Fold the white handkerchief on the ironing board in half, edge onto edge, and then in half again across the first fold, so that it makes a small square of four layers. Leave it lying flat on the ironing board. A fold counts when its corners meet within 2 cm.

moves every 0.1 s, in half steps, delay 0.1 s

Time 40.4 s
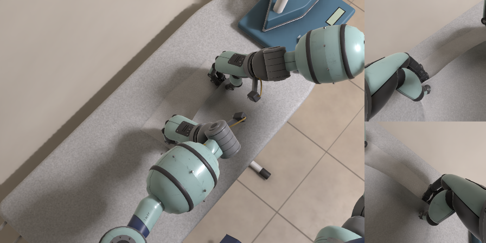C567 R540841424500600500418500557004t516535623i523560623m507547624r490541558e637756398 L514842384499600500582501442000t517456621i523441625m506444623r490457556e487786302

R503504497r500501498
Rt501519493i500498499
Rt501520493i500498500r500501499
R503490497r500501499 L503492497
R500472497r500501499 L500470497
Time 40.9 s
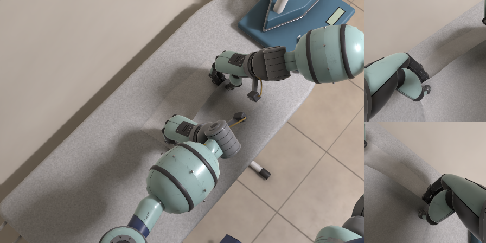C567 R540840424500600500418500557001t517536623i522557623m507547625r490542556e637755398 L514842384499600500581500442000t517456621i523442625m506445623r490457556e487786302

R493448498t501520493i500499500 L493444498i499510497m500507498
R486428497 L483424497
R475420496i500498500 L469418496t500488495e486462488
R462426498500502500500i500498499 L455424499t500486495i499511496m500506497e481462480
R449438499500504500500t498516493 L443438498500502500500m500507497
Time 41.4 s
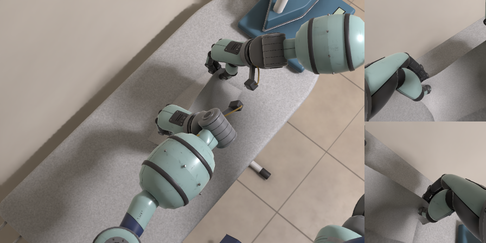C567 R534822424499600500418499558000t520541623i523557623m507548626r490543556e634746395 L507824385499600500581501442000t518457621i524443625m506446623r490457556e483776299

R442452497 L435448498499504499500i498511496
R432454495500504500500 L426450498499504499500t499486494
R429466495500506500500 L422464497500504500500i497512496
R425472497500506500500e399492507 L419472496501504499500m499507497
R425480497500506500500e402508510 L418480498501506499500t500485494
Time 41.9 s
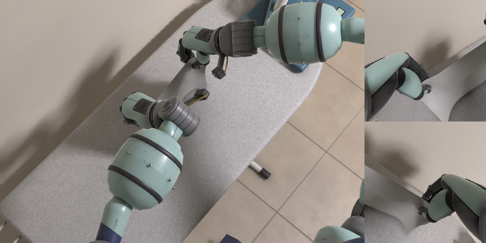C567 R513811424500600499421501562000t520541622i523557623m507548626r490543556e615739393 L484812385500600500579499439000t518457622i524443626m506447624r490457556e476771292

R422488497501506501500e399516507 L417486499m499508496
R421496495e401530506 L417494496500504500500i498512495
R431496494501504501500e409532503 L427494495500504500500t500484493i498513495
R446498496500504500500e421530501 L441498496500504500500
R462498498e438534504 L459500497
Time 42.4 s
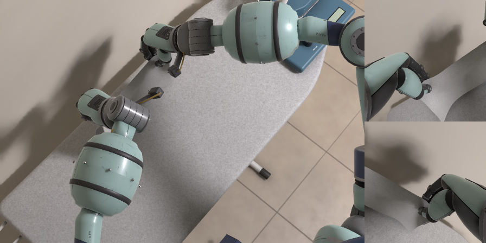C567 R495811423501600499424501565000t520541622i523557623m507548626r490543556e597742394 L466811385501600499576499436000t518456622i524443626m505448623r490457556e471771286

R473498498501502501500e450540509 L470498498
R487500498e464538509 L484500498
Re473524504
hold
hold
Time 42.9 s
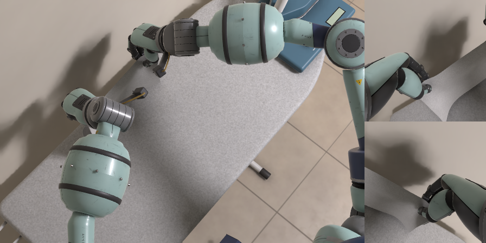C567 R490811423500600500424500565000t520541622i523557623m507548626r490543556e593745395 L461812385501600499576499435000t518456622i525443626m505449623r490457556e470772285

hold
hold
L504498496500502500500
L506496494
hold
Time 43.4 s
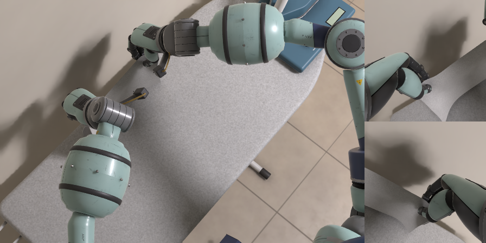C567 R490811423500600500424500565000t520541622i523557623m507548626r490543556e593745395 L461811385500600499576499435000t518456622i525443626m505449623r490457556e470772285

hold
hold
hold
hold
R504498499501500501500 L504500496501500501500
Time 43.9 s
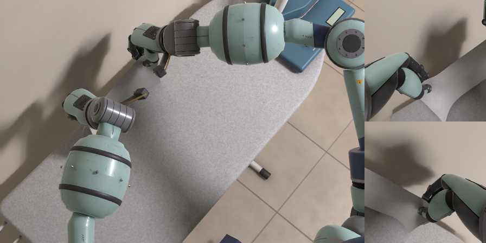C567 R490811423500600500424500565000t520541622i523557623m507548626r490543556e593745395 L461811385500600499576499435000t518456622i525443626m505449623r490457556e470772285

R509502497508500509500 L506502492510498510500
R513506493515502519500 L507504487516498520500
R519508488521500525500 L512506483521500525500
R523510484523500527500 L517510483523500527500
R526516481523500527500 L520516481525500529500
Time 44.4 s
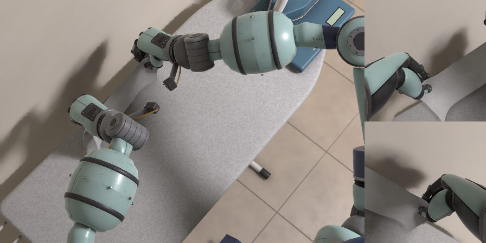C567 R493813421481597517427475563000t521542622i523557623m507547626r490543556e601744396 L463813383481597517574526437000t519456622i525442626m505449623r490457556e466774279

R526520481523500527500 L522520479525500529500e488524484
R527522480525500529500 L523524478523500530500
R530522477526502530500e514556523 L527524477523500530500
R532522475523502527500e500542514 L529524475523498527500
R527520477521500525500e494536511 L526522475521498525500
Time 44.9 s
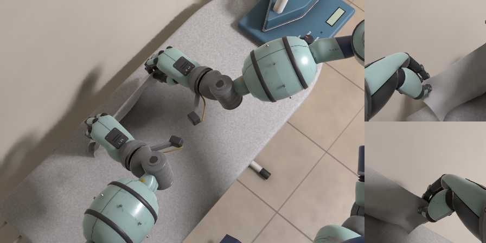C567 R499818416458583537437444554000t521542622i523558623m507547626r490543556e610756402 L469819378457582537563557447000t519456622i525443626m505449623r490457556e463780276

R517512483514500517500e487524507 L517512483512500516500
R509506495e480510502
hold
hold
hold
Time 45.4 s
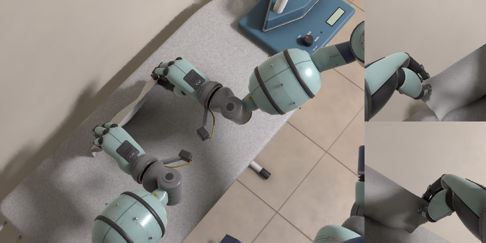C567 R500819415453579540440438552000t521542622i523558623m507547626r490543556e611758402 L470820377453579540560562449000t519456622i525443626m505449623r490457556e463782276

L503498497
hold
R513496490e487498498 L512498489
R529494475501500501500e493488496 L526496475501500501500
R543496464503498503500e502488496 L541496464503500503500
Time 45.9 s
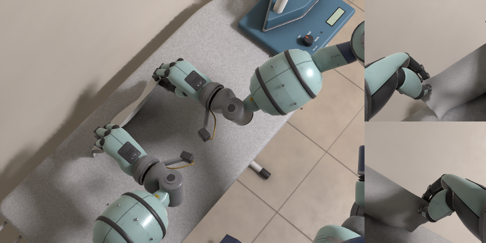C567 R502819413453579540441438551000t521542622i523558623m507547626r490543556e612757402 L473820375453578540560562449000t519456622i525443626m505449623r490457556e463782275

R552500456504498504500e502486496 L551498457503500503500
R554512455503500503500e496494498 L552512456503500503500
R551524457e494510503 L551526457
R545540463e491524508 L545542463499500501500
R540552467e470518506 L539552468
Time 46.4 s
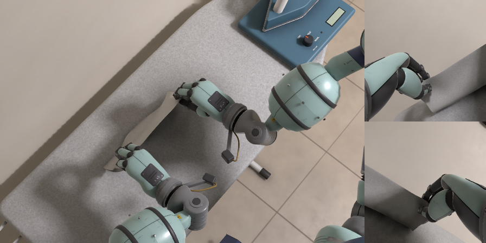C567 R515824402451577541442436550000t521542622i523558623m507547626r490543556e616757402 L485825364451577542559564450000t519456622i525443626m505449623r490457556e464786277

R533554474e457514505 L533552474
R525552479e459524506 L525550479
R517544483 L516542485
R512528492 L510526490
R507514496 L507514493
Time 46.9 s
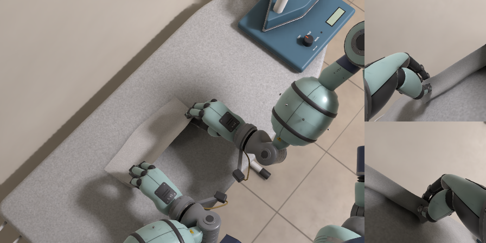C567 R521837397451577541441436550000t521542622i523558623m507547626r490543556e610762403 L491836359451577542559564450000t519456622i525443626m505449623r490457556e466794279

R506504497
hold
hold
hold
R504498499t497510496i499499500m499493495r500500501
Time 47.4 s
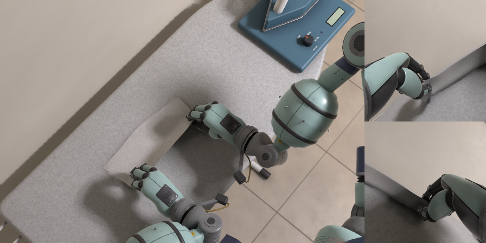C567 R521837397451577541441436550000t521542622i523558623m507547626r490543556e610763404 L491837359451577542558564450000t519456622i525442626m505449623r490457556e466794279

R506496497t495495500i500508501m500509499r500499505
R512490492499502499500t494479502i501517502m500525500r500500507
R517484486497502497500t494474503i501517502m500526500r500498508
R519472485496500496500t497479502m499521500r500498506
R520462489496498493500m499509500
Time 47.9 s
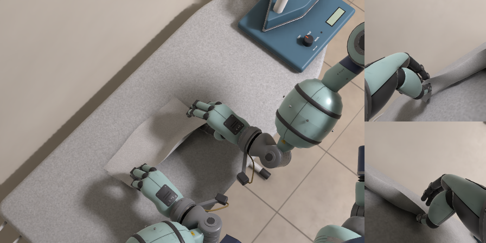C567 R524834395453579540440438551041t515519624i524576625m507574625r490541565e614760403 L491837359451577542559564450000t519456622i525443626m505449623r490457556e466794278

R518454496493488490500t500497500e553454483
R516448502493478487500i500501500
R517446503493472487500
R521450505493472487500
R524450508493472487500
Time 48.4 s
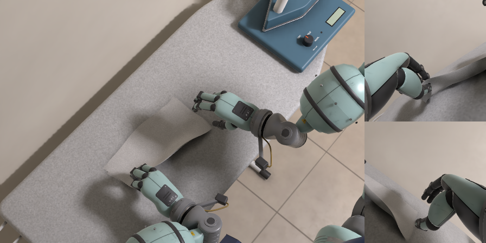C567 R529822395456586527425449542047t515516624i524577625m506578625r490540566e637750396 L491837359451577542558564450000t519456622i525443626m505449623r490457556e466794278

R525448509493470487500e548446455
R525450509493470487500e524434453
R528450509493472487500e508432454
R525456509495476489500e495442463
R522468506496482490500
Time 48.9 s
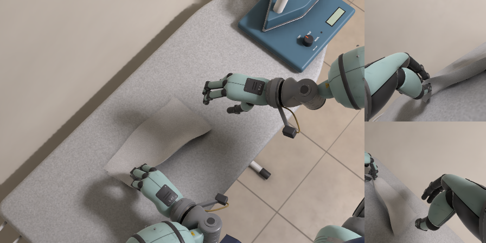C567 R536809398462592510411461523047t515516624i524577625m506578625r490540566e650735381 L491837359451577542559564450000t519456622i525443626m505449623r490457556e466794278

R514482503497490494500
hold
hold
hold
hold
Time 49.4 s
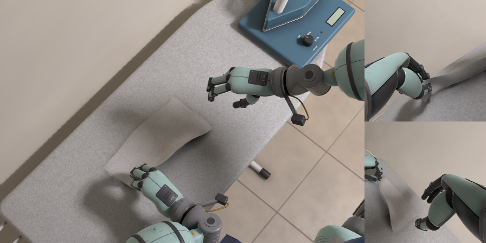C567 R537808398464593508409463520047t515516624i524577625m506578625r490540566e650732379 L491837359451577541559564450000t519456622i525443626m505449623r490457556e466795278

hold
R504498499
R506496503500502500500
R510494507500504503500
R511492512501504504500
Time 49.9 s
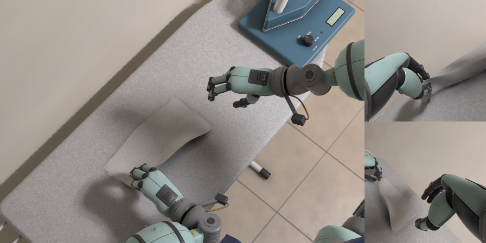C567 R537807399463593509410462522047t515516624i524577625m506578625r490540566e651732378 L491837359451577541559564450000t519456622i525443626m505449623r490457556e466795278

R514490515501506504500
R516488520500506506500
R518488522501508507500
R521486525501510507500e510526513
R522486526500510508500
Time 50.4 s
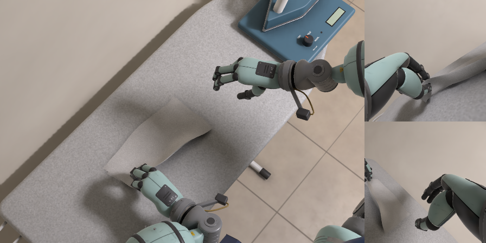C567 R541804405458590512415456528047t515516624i524577625m506578625r490540566e657737377 L491837359451577542559564450000t519456622i525443626m505449623r490457556e466795278

R525488529500510508500
R526490528500510508500
R525490526498510510500e514538515
R523492525497510511500e515546519
R522496523497510511500e511548520
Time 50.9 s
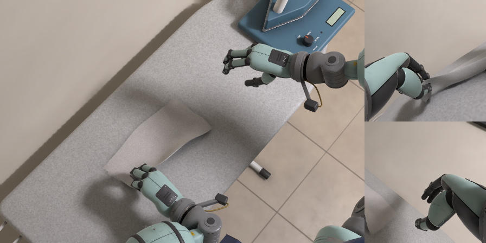C567 R546802412451586514421450536047t515516624i524577625m506578625r490540566e666746377 L491837359451577542559564450000t519456622i525443626m505449623r490457556e466795278

R521498522495510510500e511550520
R515502516495508510500e505554523
R511504512494504511500e502558526
R504508507494502511500e499564528
R496512501494502511500e492566532
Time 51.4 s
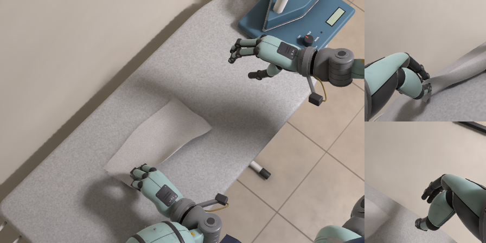C567 R548802417443581513430443544047t515516624i524577625m506578625r490540566e672760378 L491837359451577542559564450000t519456622i525442626m505449623r490457556e466794278

R487514495493500510500e485572536
R480514491493496507500e475576540
R471514486494494506500e469574543
R464514485494494506500e461570546
R457512480494494506500e449572548
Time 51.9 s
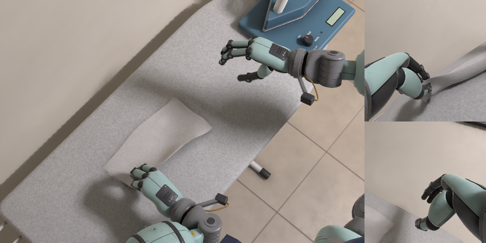C567 R539806416437578505432442545047t515516624i524577625m506578625r490540566e669775384 L491837359451577542559564450000t519456622i525443626m505449623r490457556e466795278

R452510479494492503500e444570548
R448512477496490498500e435564548 Le497502497
R444512473496488496500e428556549
R441508470499486493500e419540549
R443510466499486490500e418528545
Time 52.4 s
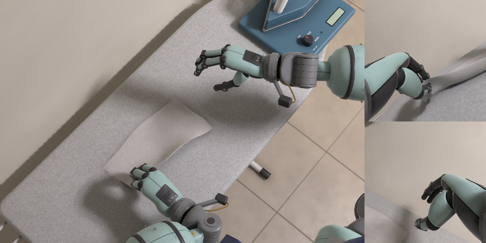C567 R526809410439579496426446541047t515516624i524577625m506578625r490540566e656786394 L491837359451577541559564450000t519456622i525443626m505449623r490457556e466794278

R443506463502484487500e418518542
R446506460502484484500e413506539
R447502459506482483500e410494536
R453500456508482482500e413488530
R459498456509482480500e417480526
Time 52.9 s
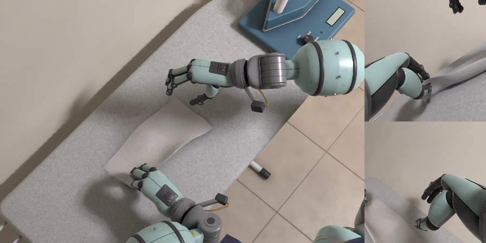C567 R511811400453588490414457526047t515516624i524577625m506578625r490540566e638786402 L491837359451577541559564450000t519456622i525442626m505449623r490457556e466795278

R464498459510480482500e420470521 Le499502496
R468498461513480482500e423466515
R477494464515482481500e430462511
R481492466515482481500e429460507
R485492470515484481500e433458502
